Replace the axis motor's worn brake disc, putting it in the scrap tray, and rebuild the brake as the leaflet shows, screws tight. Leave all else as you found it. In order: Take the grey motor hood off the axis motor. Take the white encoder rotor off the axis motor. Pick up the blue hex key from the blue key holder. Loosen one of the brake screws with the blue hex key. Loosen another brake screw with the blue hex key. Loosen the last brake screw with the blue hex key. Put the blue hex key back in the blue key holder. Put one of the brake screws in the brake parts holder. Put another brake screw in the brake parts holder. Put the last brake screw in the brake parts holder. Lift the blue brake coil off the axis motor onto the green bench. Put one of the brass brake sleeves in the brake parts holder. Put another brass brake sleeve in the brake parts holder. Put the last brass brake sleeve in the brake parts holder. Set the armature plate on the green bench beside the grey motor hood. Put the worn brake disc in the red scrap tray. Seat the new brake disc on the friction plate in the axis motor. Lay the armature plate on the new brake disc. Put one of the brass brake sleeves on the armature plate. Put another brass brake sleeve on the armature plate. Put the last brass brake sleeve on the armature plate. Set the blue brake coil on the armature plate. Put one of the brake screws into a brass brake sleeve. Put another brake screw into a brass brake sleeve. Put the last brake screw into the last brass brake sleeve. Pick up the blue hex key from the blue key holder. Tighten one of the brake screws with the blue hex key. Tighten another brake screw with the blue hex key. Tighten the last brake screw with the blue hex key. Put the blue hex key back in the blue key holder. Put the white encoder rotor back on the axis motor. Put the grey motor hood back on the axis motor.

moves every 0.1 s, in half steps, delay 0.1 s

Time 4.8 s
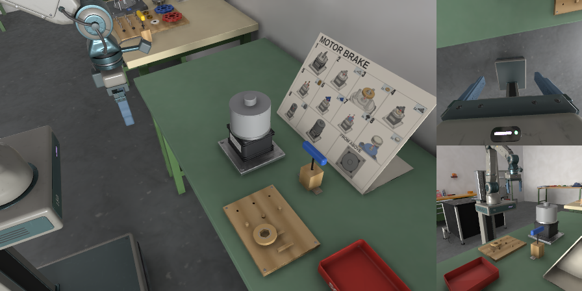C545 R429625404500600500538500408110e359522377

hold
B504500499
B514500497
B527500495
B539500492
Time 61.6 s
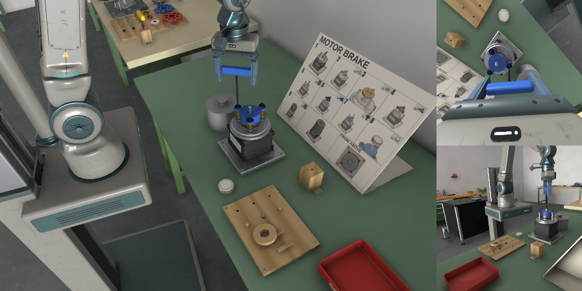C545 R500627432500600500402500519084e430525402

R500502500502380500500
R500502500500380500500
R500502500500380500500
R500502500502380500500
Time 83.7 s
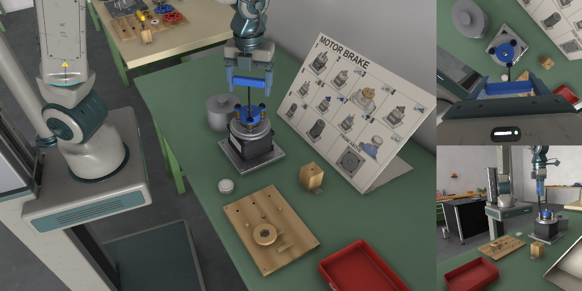C545 R508625416500600500591500459084e436526387

R500498500498614502500
R500498500500616502500
R500500500500616500500
R500500500500614500500
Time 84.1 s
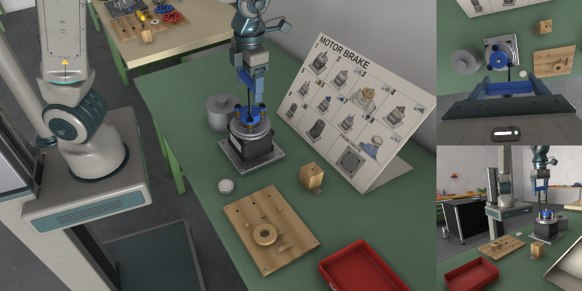C545 R508624416500600500528500404084e435526390

R500500500500614502500
R500500500500614502500
R500500500498614500500e499500504
R500498500498614500500
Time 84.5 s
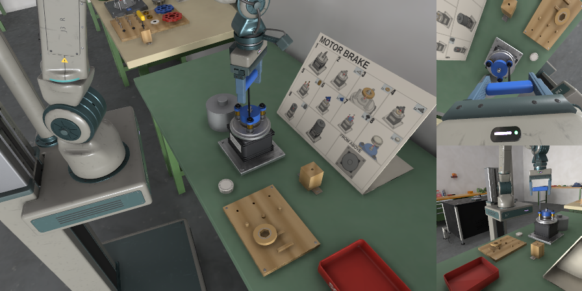C545 R508624416500600500445500416084e434526393

R500500500500614500500
R500500500500614500500
R500500500500616502500
R500500500500616500500
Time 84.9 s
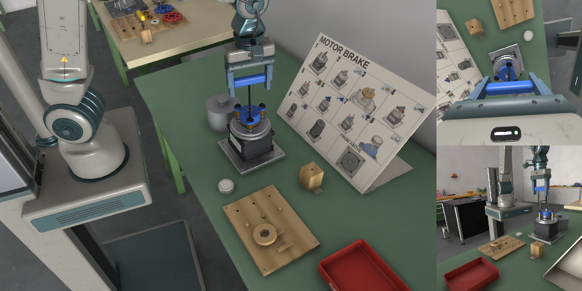C545 R508624416500600500401500487084e434525394

R500504498500606500500
R500508498500566500500
R500514500500524500500
hold
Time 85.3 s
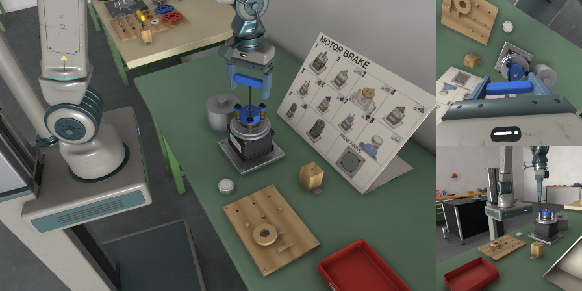C545 R508625416500600500417500555084e434525396

R500504500500500500500
hold
hold
R500502500500450500500
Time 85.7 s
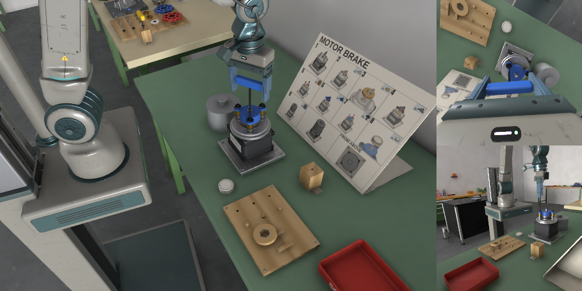C545 R508626416500600500418500557084e434526396

R500502502500400500500
R500502502500380500500
R500502502502380500500
R500502500502380500500e505502482
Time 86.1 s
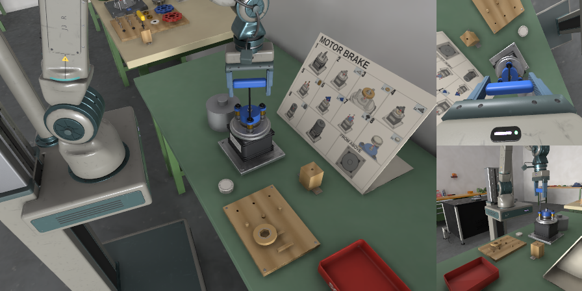C545 R508626416500600499400500491084e435526395

R500502502502380500500
R500502502502378500500
R500502502502378500500
R498502502502380500500
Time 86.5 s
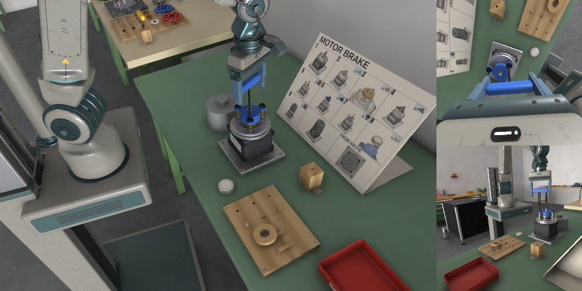C545 R508626416500600500445500416084e435526392

R498500502502380500500
R498500502502380500500
R498502502500380500500
R498500500500380500500
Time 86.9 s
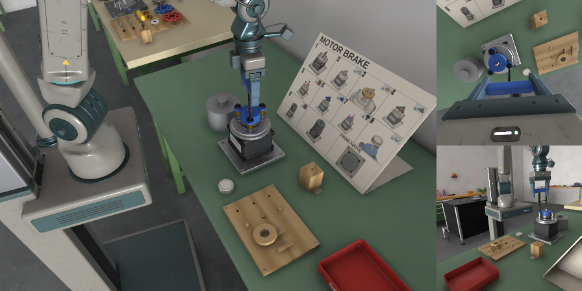C545 R508627416500600500531500405084e436526390

R498500500502380500500
R498500500502380500500
R498500500500380500500e510504477
R498500500500382500500
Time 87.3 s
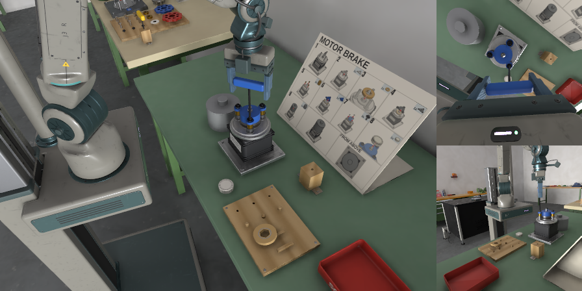C545 R508627416501600500594499466084e436526387

R500500500502382500500
R500500500500380500500
R500500500500380500500
R500500500502382500500
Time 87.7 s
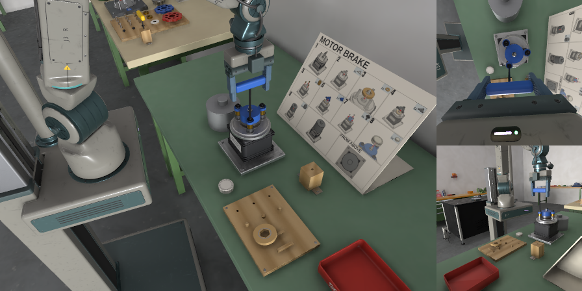C545 R508627416500600499585500552084e438527383

R500500500502382498500
R500500500500380498500
R500498500500392498500
R500490500502454500500
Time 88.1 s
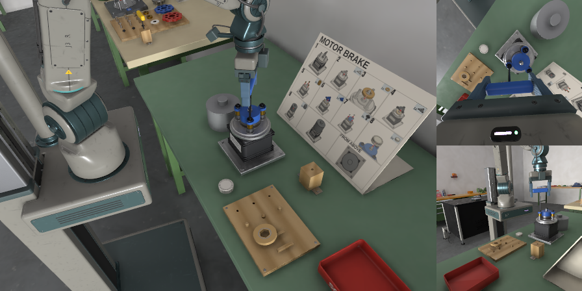C545 R508627416500600499513501599084e440529377

R500482500502522500500
R500486500500574500500
R500496500498602502500
R500500500500612502500
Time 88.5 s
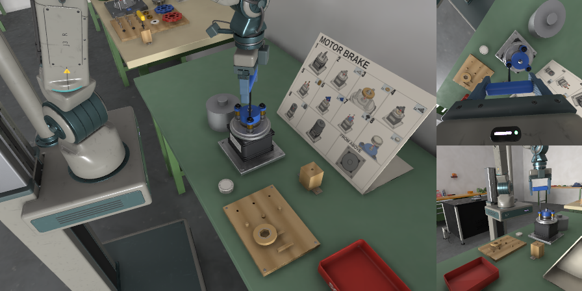C545 R508624416500600500537500593084e438528378

R500500500500614502500
R498500500500614502500e496496516
R500500500498614502500
R500500500498614502500
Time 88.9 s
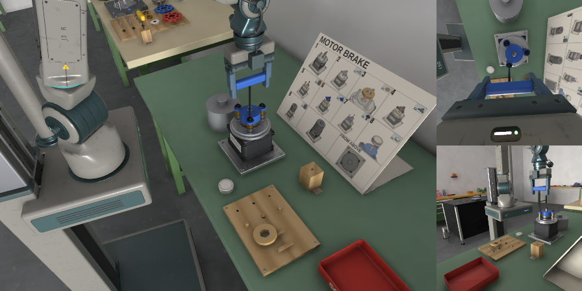C545 R508624416500600500594500533084e437527383

R500500502500614502500
R500500500500614500500
R500500500498614500500
R500498502500614502500
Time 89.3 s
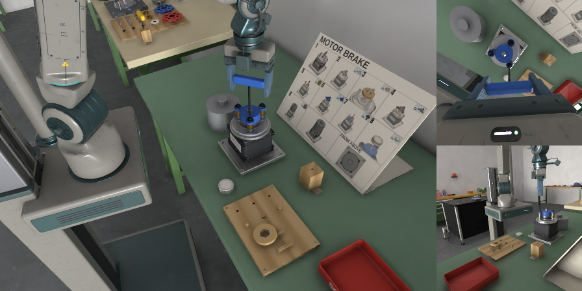C545 R508624416500600500586500450084e436526387

R500498502500614502500
R500500498500614502500e499500504
R500500500500616500500
R500500500500616500500
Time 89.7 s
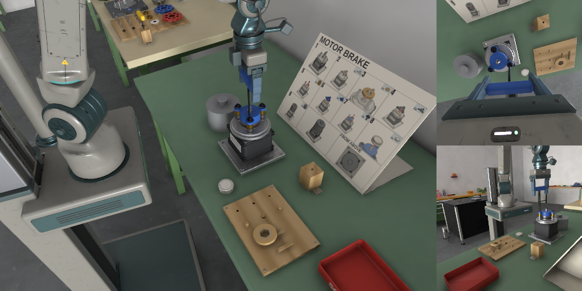C545 R508624416500600500518500402084e435526389

R500500502500614502500
R500500500500614502500
R502500498500614500500
R500500498500614500500
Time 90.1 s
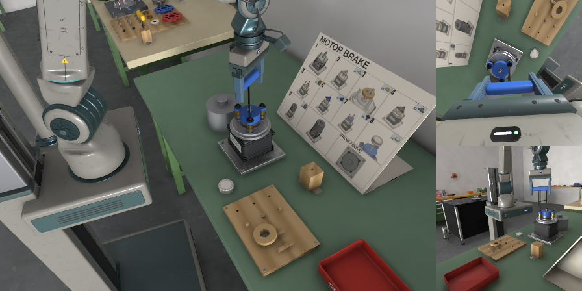C545 R508624416500600500437500423084e435526392

R500498500500614502500
R500498500500614502500
R500500500498614500500
R500502500498616500500e500500502
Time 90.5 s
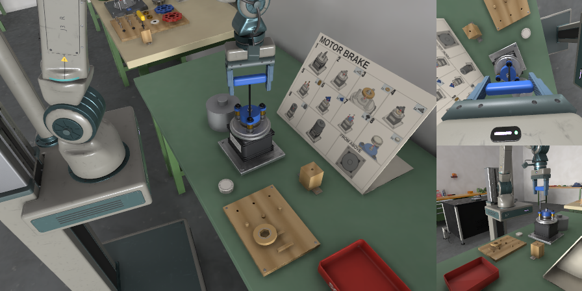C545 R508624416500600501400500498084e434525394

R500504500500608500500
R500510498500566500500
R498514500500522500500
R500510500500504500500
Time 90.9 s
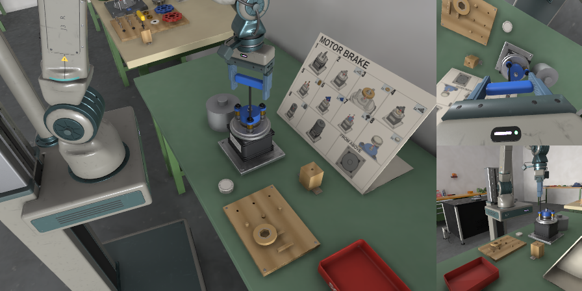C545 R508626416500600500417500556084e434525395

hold
hold
R500502500500450500500
R500502502500400500500
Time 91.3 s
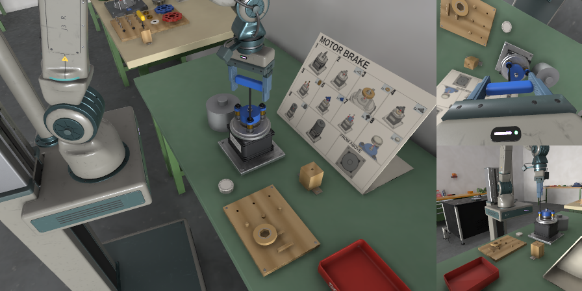C545 R508626416500600500415500553084e435526395

R500502502500382500500
R500502502502380500500
R500502502502380500500
R500502502502380500500
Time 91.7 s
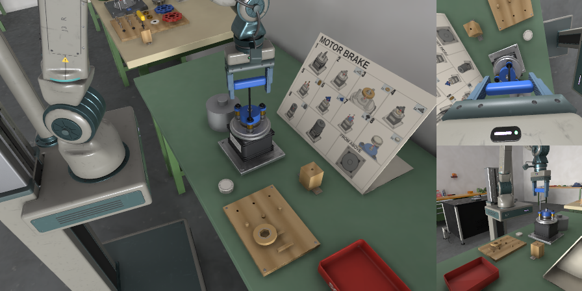C545 R508626416500600500405500469084e435526393

R500502502502380500500
R498502502502380500500
R498502502502380500500
R498500502502380500500
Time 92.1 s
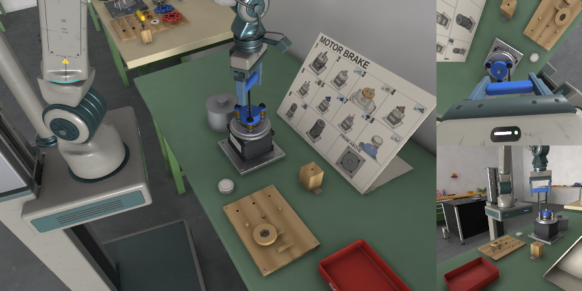C545 R508626416501600500464500407084e436526391

R498500502502380500500e507504481
R498500502502382500500
R498500500502382500500
R498500500500382500500
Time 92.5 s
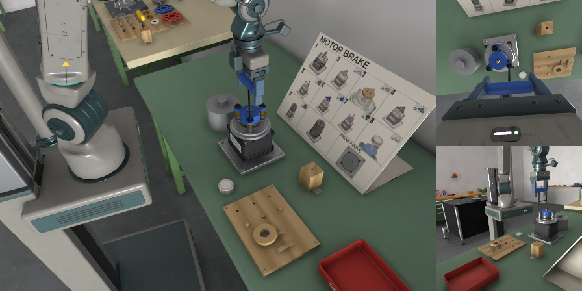C545 R508626416501600500550500414084e436526388

R498500500500382500500
R498500500500382500500
R498500500502382500500
R498500500500380500500
